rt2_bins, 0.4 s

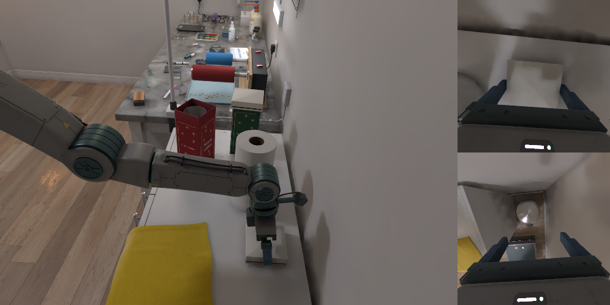R 724 -240 224, 0 0 -100, 0 -100 0, 110. L 781 270 29, 16 0 -99, 0 -100 0, 110. Camera 671 -225 687, -1 80 -60, 100 5 5

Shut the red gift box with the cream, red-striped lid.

0 128 128 128 128 128 128 0 128 128 123 128 128 128 0
